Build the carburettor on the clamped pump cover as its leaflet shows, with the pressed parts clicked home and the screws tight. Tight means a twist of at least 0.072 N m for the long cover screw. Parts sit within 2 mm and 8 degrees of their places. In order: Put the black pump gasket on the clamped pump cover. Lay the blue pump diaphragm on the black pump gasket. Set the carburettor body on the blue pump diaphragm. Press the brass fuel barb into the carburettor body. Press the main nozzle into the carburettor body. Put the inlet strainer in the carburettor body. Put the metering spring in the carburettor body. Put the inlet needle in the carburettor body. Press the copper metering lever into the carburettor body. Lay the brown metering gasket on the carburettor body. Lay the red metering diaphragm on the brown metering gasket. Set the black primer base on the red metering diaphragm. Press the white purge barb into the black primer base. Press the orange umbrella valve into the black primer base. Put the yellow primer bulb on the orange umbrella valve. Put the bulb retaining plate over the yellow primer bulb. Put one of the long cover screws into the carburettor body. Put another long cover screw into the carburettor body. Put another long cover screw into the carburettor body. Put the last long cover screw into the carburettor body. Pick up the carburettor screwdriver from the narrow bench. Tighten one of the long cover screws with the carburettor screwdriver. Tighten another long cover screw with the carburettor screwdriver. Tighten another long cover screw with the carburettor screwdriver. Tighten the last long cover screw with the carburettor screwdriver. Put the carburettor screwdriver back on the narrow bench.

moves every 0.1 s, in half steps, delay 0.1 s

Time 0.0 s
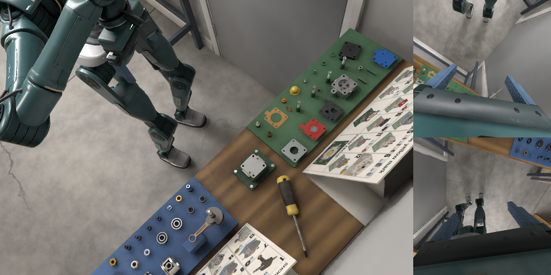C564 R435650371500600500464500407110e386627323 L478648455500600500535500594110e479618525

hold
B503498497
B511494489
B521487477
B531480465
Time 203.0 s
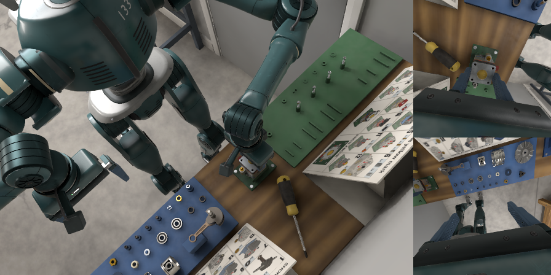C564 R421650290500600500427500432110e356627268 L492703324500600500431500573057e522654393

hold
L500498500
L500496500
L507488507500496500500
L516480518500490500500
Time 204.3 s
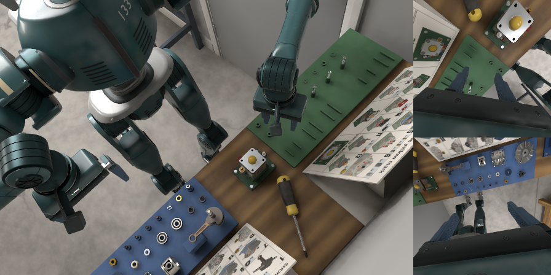C564 R421650290500600500427500432110e356627268 L514699350501600499405501530058e529651426

L575506573500456500500
L573504574500456500500
L572506576500456500500
L573506574500454500500
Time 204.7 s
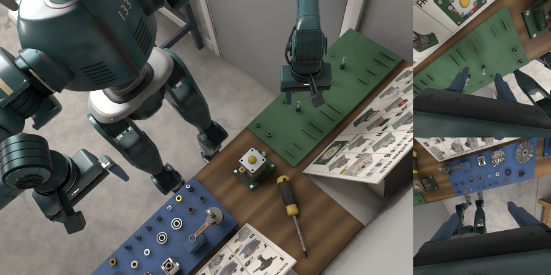C564 R421650290500600500427500432110e356627268 L528700364500600499400500502058e528648439

L575508573500454500500
L578506575502456500500
L576506577502456500500
L572506576500458500500
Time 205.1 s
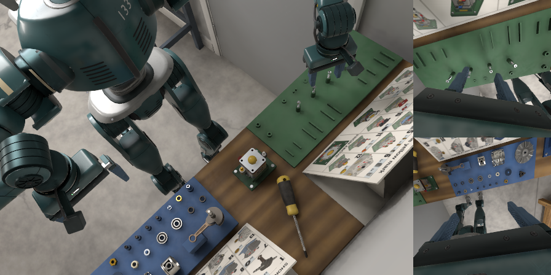C564 R421650290500600500427500432110e356627268 L544701379500600500405500469058e525645452

L565508569500462498500
L551512554500470498500
L530514535500482500500
L514512518500492500500
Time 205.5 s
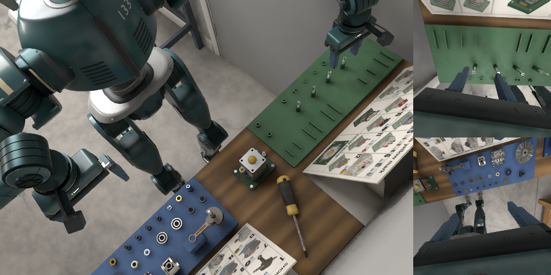C564 R421650290500600500427500432110e356627268 L557703394501600500417500445058e521642460

L505508507
L502504502
hold
hold
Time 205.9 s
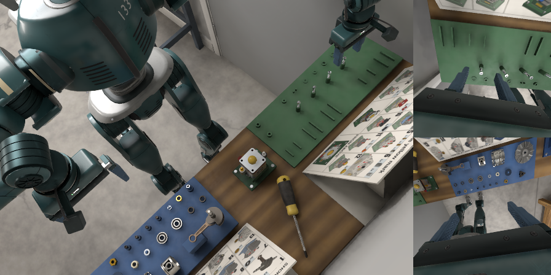C564 R421650290500600500427500432110e356627268 L559705396501600500419500442058e521642461

L500500500500498500500
hold
L500500500500500500500
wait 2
L500500500500500500460
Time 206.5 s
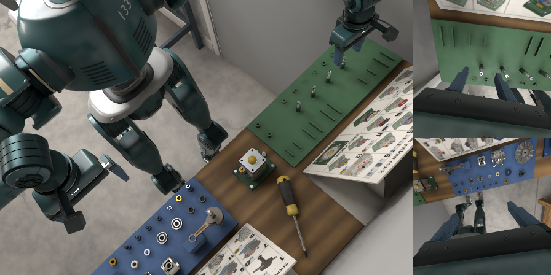C564 R421650290500600500427500432110e356627268 L559705396501600500419500441058e521642461

L498502500500500500460
L498508502500500500460
L498514502500500500467
L500514502
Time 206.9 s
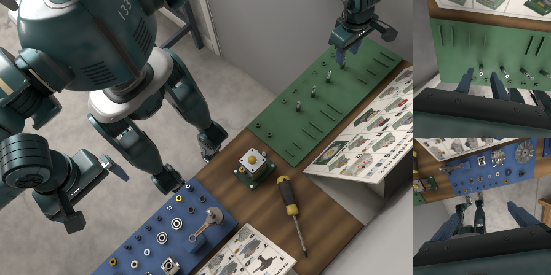C564 R421650290500600500427500432110e356627268 L559706396501600500419500441035e521642461

L500512500
hold
hold
hold
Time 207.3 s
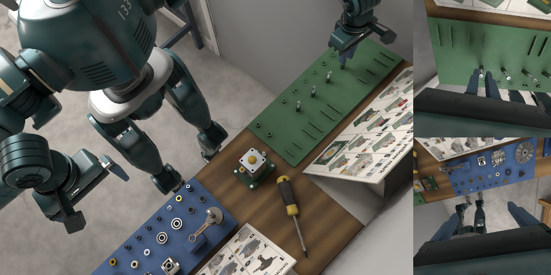C564 R421650290500600500427500432110e356627268 L559708396501600500419500441015e521642461

hold
hold
hold
L500500500500500500485
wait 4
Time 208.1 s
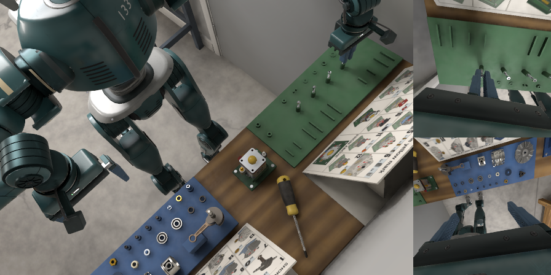C564 R421650290500600500427500432110e356627268 L559708396501600500419500441007e521642461

hold
L500498500
L500490500
L500470500
L500448500
L493426493
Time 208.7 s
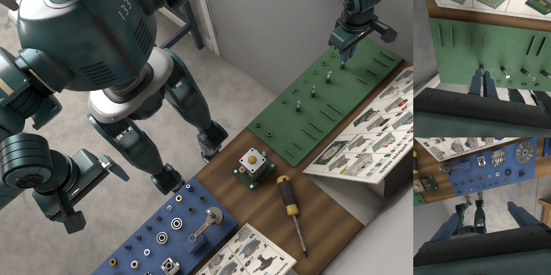C564 R421650290500600500427500432110e356627268 L559704396501600500419500441007e521641461

L484416482
L463428460
L444452438
L434476425
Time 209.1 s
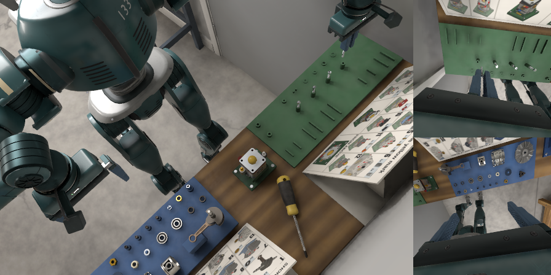C564 R421650290500600500427500432110e356627268 L553688391501600500419500441007e523640458

L434492419
L431498416
L431496414
L431492414
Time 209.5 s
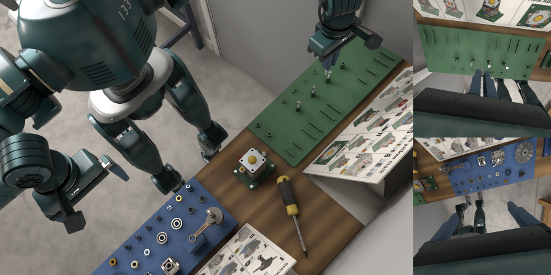C564 R421650290500600500427500432110e356627268 L541686376501600500419501441007e526643448

L433490415e518508413
L433488415e513504410
L433488415e509496410
L433490417e503492411
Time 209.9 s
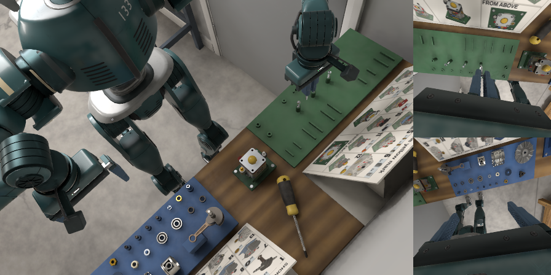C564 R421650290500600500427500432110e356627268 L525684356501600500419501441007e530646426

L430494420e499484413
L430494418e495476412
L431494416
L433500417
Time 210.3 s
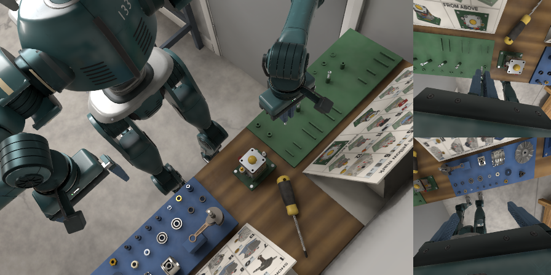C564 R421650290500600500427500432110e356627268 L511682338501600500419501441007e529642406

L439512427
L455526447
L474536469
L490530485
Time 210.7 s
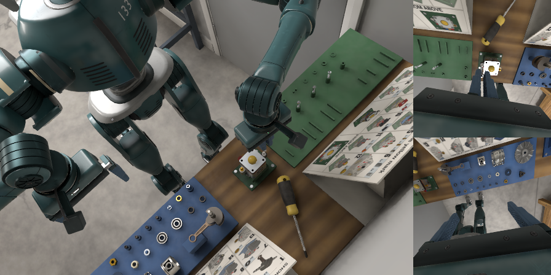C564 R421650290500600500427500432110e356627268 L499686325501600500419501441007e525644393

L497518494
L500506498
hold
hold
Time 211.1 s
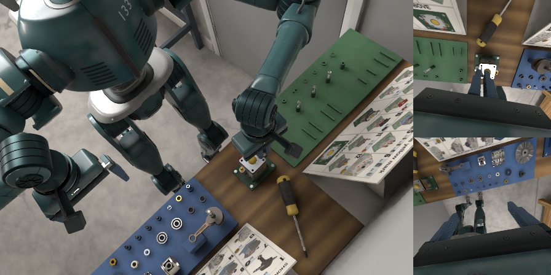C564 R421650290500600500427500432110e356627268 L499689323501600500419500441007e524645393

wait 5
L502502500
L502506498
L502510498
L502510498
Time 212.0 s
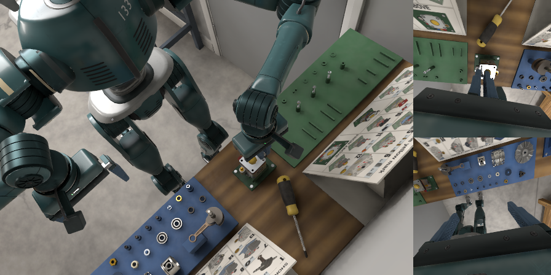C564 R421650290500600500427500432110e356627268 L499690323501600500419500441007e524646393

L502508500
L500506500
hold
hold
hold
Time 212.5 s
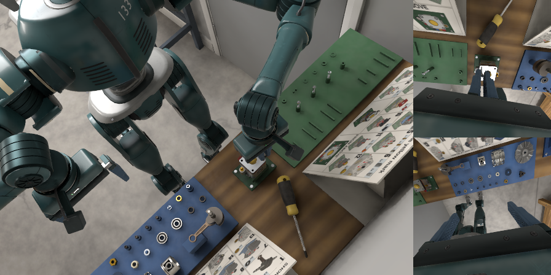C564 R421650290500600500427500432110e356627268 L499691323501600500419500441007e524646393

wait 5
L502502500
L504502500
L502502502
hold
L498502502
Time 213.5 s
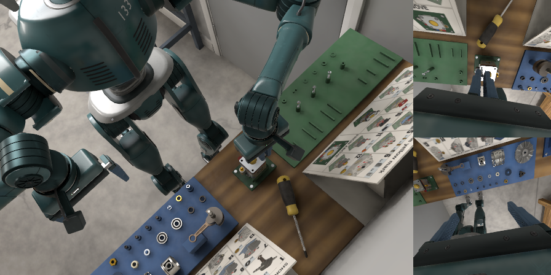C564 R421650290500600500427500432110e356627268 L499691323501600500419500441007e524646393

hold
L498502500
L498502498
L498502496
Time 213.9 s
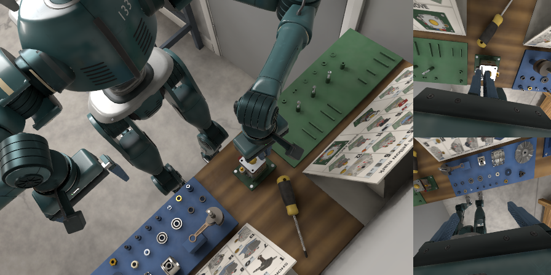C564 R421650290500600500427500432110e356627268 L499691323501600500419500441007e524646393

L500502496
L502502498
L504502498
L504502500
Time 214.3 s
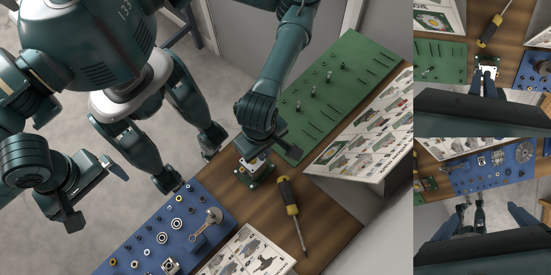C564 R421650290500600500427500432110e356627268 L499691323501600500419500441007e524646393

hold
L500502502
L498502502
hold
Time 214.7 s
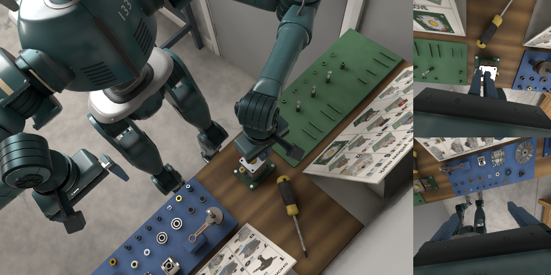C564 R421650290500600500427500432110e356627268 L499691323501600500419500441008e524646393

hold
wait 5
L502502500
hold
L504502500
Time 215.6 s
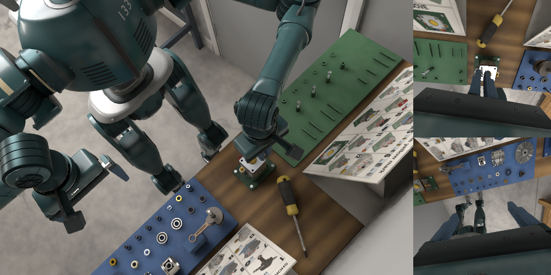C564 R421650290500600500427500432110e356627268 L499691323501600500419500441008e524646393

hold
L502502502
L500502504
L499502504
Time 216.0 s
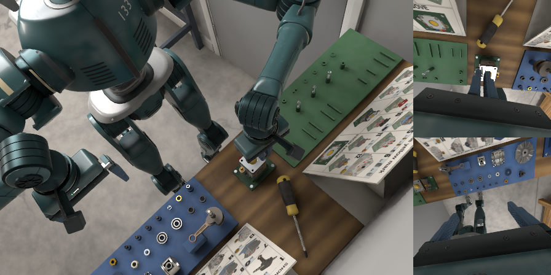C564 R421650290500600500427500432110e356627268 L499691323500600500419500441008e525646394

L498502502
L498502500
L496502499
L498502496
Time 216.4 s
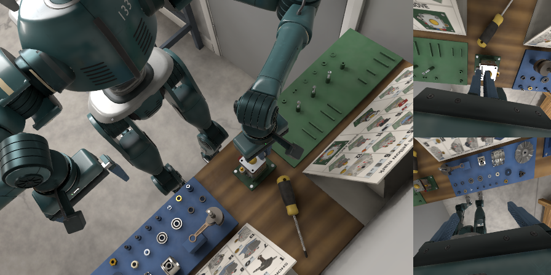C564 R421650290500600500427500432110e356627268 L499691324501600500419501441008e525646394

hold
L500502496
L501500496
hold
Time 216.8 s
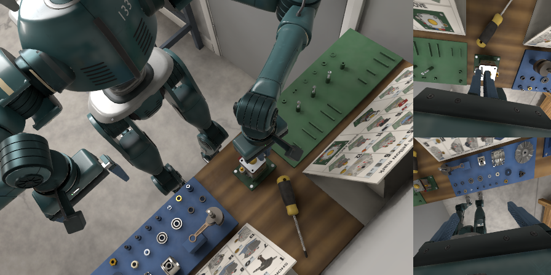C564 R421650290500600500427500432110e356627268 L499692323501600500419501441008e524647393

L504498498
hold
L504500501
L502500502500500500500
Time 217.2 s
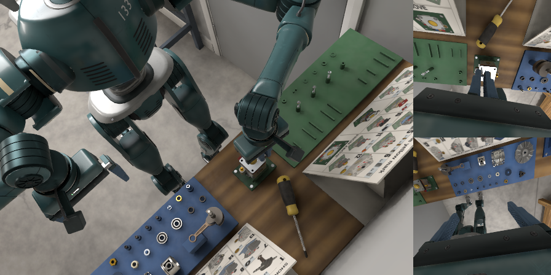C564 R421650290500600500427500432110e356627268 L499692323500600500419500441008e524647393

L498500502
hold
hold
hold
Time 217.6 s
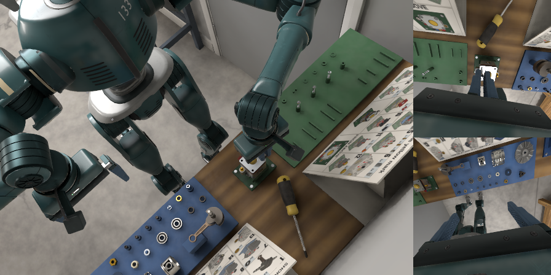C564 R421650290500600500427500432110e356627268 L499692323501600500419500441008e524647393

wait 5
L500502500
L500504500
L500512500
L500520500
L500526500
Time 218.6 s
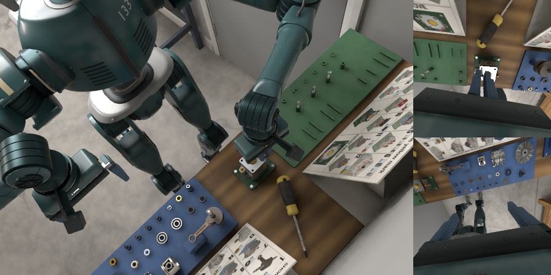C564 R421650290500600500427500432110e356627268 L499693323500600500419500441008e524648393

L500528500
L500528502
L500526500
L500522500
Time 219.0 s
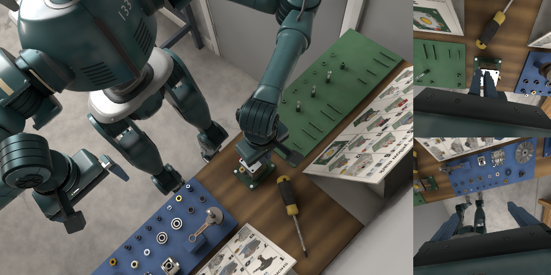C564 R421650290500600500427500432110e356627268 L499698323500600500419500441008e524650394

L500514500
L500506500
hold
hold
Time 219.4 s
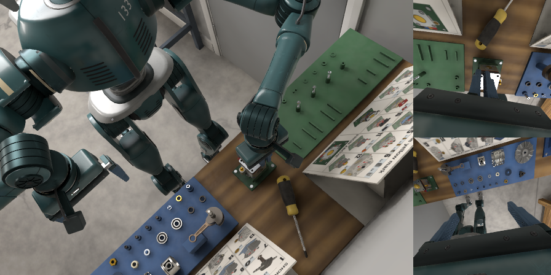C564 R421650290500600500427500432110e356627268 L499702323500600500419500441008e524651394

hold
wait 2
L502500502500500500515
L502500502500500500504
L500498500
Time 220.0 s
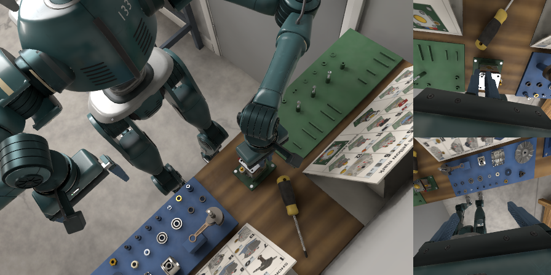C564 R421650290500600500427500432110e356627268 L499702323500600500419500441013e524651394

L498494500
L505486509
L517476522500502500500
L531476541500506500500
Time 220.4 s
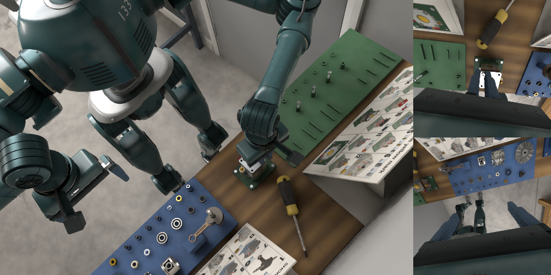C564 R421650290500600500427500432110e356627268 L500700324500600500419500441012e524651395

L548488563500508500500
L562500579502510500500
L569504588502510500500
L567506588500510500500
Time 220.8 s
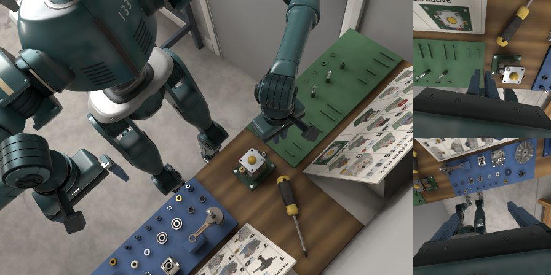C564 R421650290500600500427500432110e356627268 L513698340501600500415500447012e529648413

L563510587500510500500
L563510587500510502500
L567508588502510500500
L567508590502510500500
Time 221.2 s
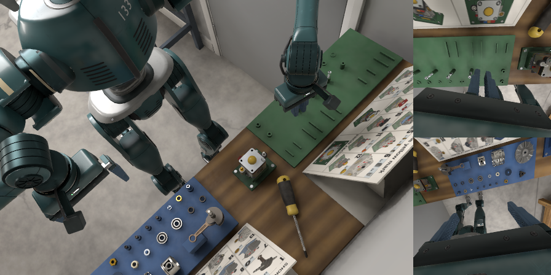C564 R421650290500600500427500432110e356627268 L524699357500600500412500453012e530647429

L566512593500512500500
L565512589500510500500
L565514585500510500500
L559516573500508500500
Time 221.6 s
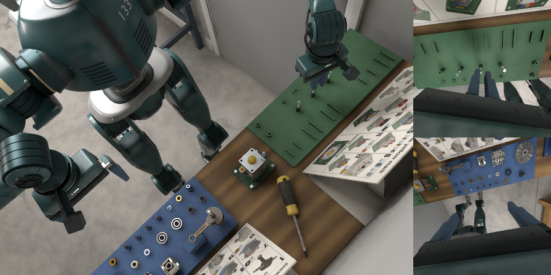C564 R421650290500600500427500432110e356627268 L540702378500600500408500461012e525643451

L547516559500506500500
L531514541502504500500
L515510520
L505506505500502500500
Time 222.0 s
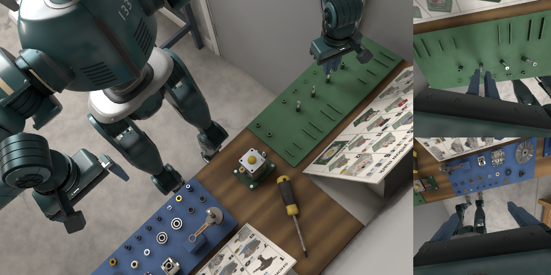C564 R421650290500600500427500432110e356627268 L547705387500600500407500464012e523641457

hold
hold
L500500500
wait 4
L500502500500500500503
L498504500
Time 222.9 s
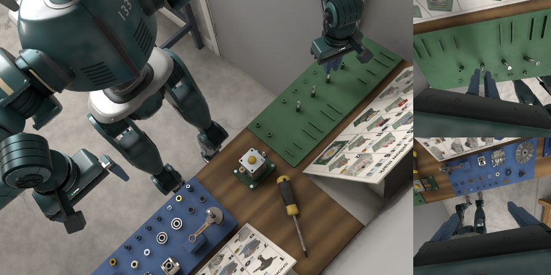C564 R421650290500600500427500432110e356627268 L547705387500600500407500464012e523641457

L498508502
L498512502
L498514502
L498510500
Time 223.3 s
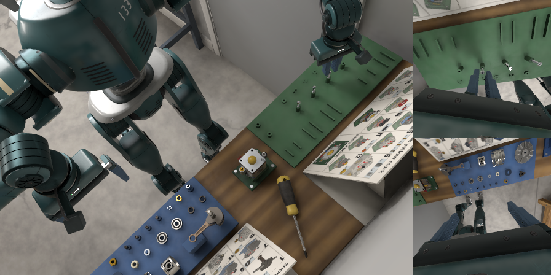C564 R421650290500600500427500432110e356627268 L547707387500600500407500464015e523642458

L498506500
hold
hold
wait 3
L502500500500500498485
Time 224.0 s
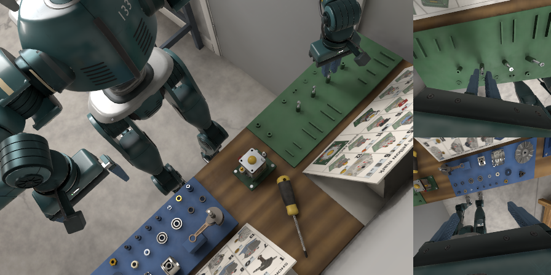C564 R421650290500600500427500432110e356627268 L546708387500600500407500464015e523642458

hold
L500500500
hold
hold
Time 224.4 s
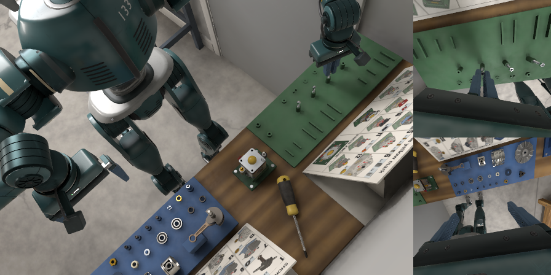C564 R421650290500600500427500432110e356627268 L547708387501600500407501464007e522642458

hold
L498496500
L498488500
L500466498
L498444496
L493422489
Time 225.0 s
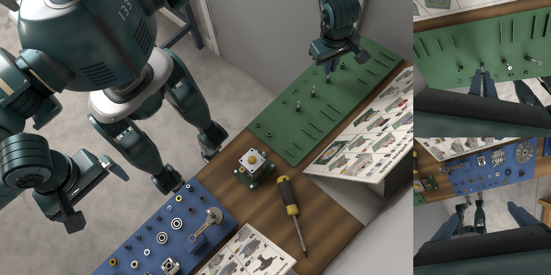C564 R421650290500600500427500432110e356627268 L546703387501600500407501464007e522641458

L483414478
L463430458
L444458438
L428482424
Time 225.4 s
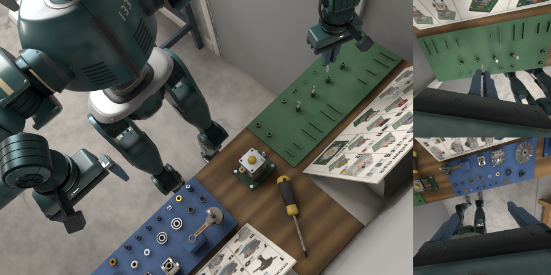C564 R421650290500600500427500432110e356627268 L541688381501600500407501464007e525640452

L420496421
L417500417e522508417
L419502417e517512409
L424502419e513510408
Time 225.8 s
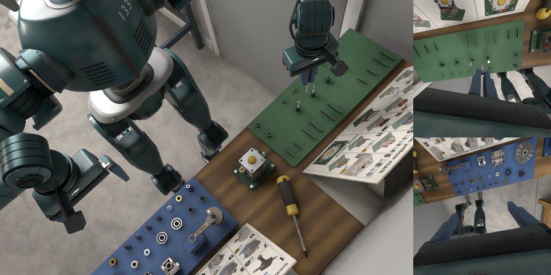C564 R421650290500600500427500432110e356627268 L527687366501600500407501464007e529642440

L426504420e507512408
L424500421
L420498419
L420498419
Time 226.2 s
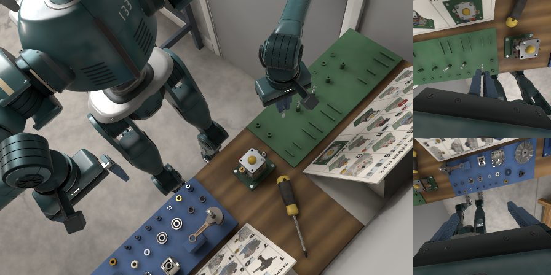C564 R421650290500600500427500432110e356627268 L511687349501600500407501464007e531644420

L426502424
L442512441
L459518459
L477516479
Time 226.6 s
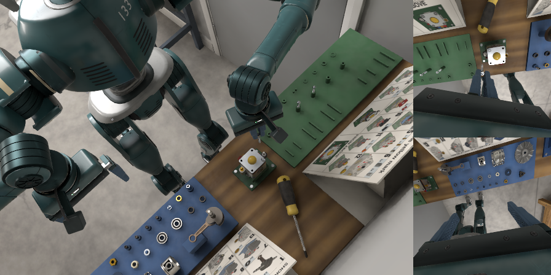C564 R421650290500600500427500432110e356627268 L495688334501600500407501465007e527646400

L491512493
L498506498
hold
hold
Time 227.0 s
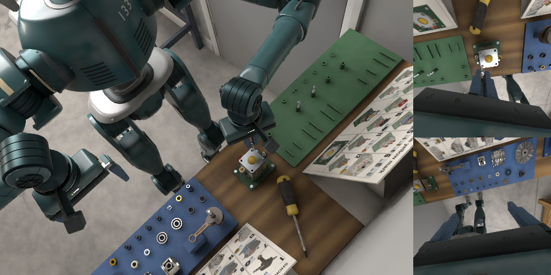C564 R421650290500600500427500432110e356627268 L492691331501600500407501464007e526648397

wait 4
L498502502
hold
L496504502
L496506500
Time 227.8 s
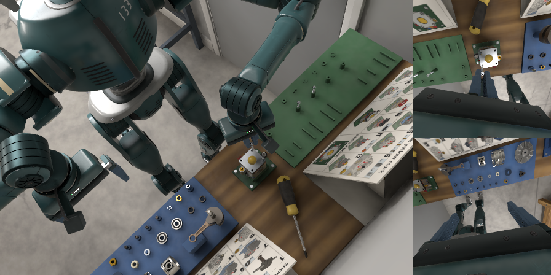C564 R421650290500600500427500432110e356627268 L492691331501600500407501464007e526648397

L498506500
hold
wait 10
L498504502
hold
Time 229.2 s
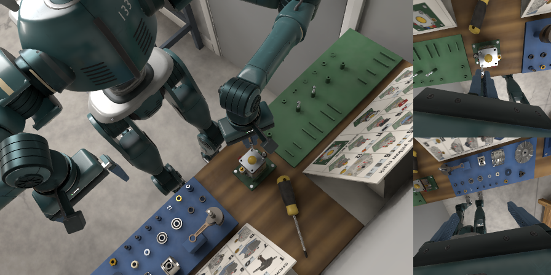C564 R421650290500600500427500432110e356627268 L492691331501600500407501464007e526648397

hold
L496504500
L496504499
hold
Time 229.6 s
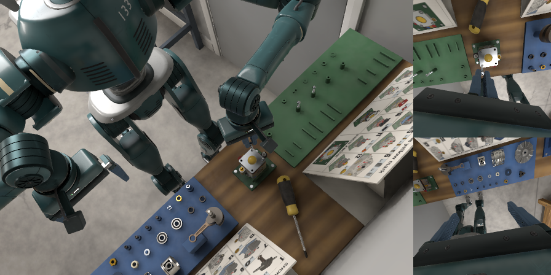C564 R421650290500600500427500432110e356627268 L491691331501600500407501464007e525648397

L501500496
hold
L502498498
L504498500
